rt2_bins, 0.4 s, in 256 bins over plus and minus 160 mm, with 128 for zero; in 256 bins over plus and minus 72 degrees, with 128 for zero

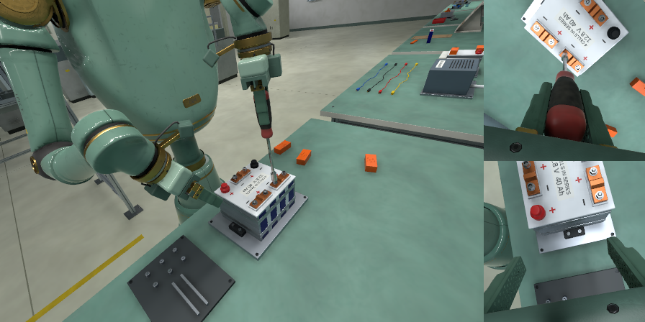R 346 -170 200, 1 50 -86, 100 -1 0, 94. L 403 4 314, 8 0 -100, -50 86 -4, 29. Base. Camera 680 -335 504, -61 55 -57, 73 66 -15

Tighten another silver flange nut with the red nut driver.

0 128 128 128 128 128 128 37 128 129 127 123 131 207 209 128 128 128
